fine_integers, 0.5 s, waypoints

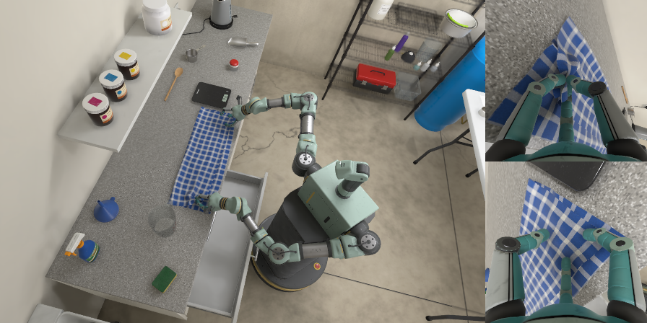R 130 -769 937, 46 -49 -74, -51 54 -67, 60, tips 0 -38 146, 33 19 146, -33 19 147. L 514 -389 930, 51 -69 -51, 30 -41 86, 1, tips 0 9 148, 9 -4 149, -7 -3 149. Camera 765 154 2348, -34 -38 -86, -84 53 10
13029,-76863,93732,-10028,25169,-9731,5965,0,-3775,14646,3273,1906,14650,-3279,1889,14662,51377,-38880,93002,20247,6648,3754,123,0,865,14824,854,-415,14890,-718,-275,14893

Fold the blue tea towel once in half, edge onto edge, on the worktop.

13054,-76889,93539,-10004,25166,-9720,6274,0,-3759,14644,3363,2203,14758,-3446,2157,14643,49784,-37028,96648,20832,7667,4027,4713,0,-2305,12542,-3120,1763,11216,3123,1768,11228
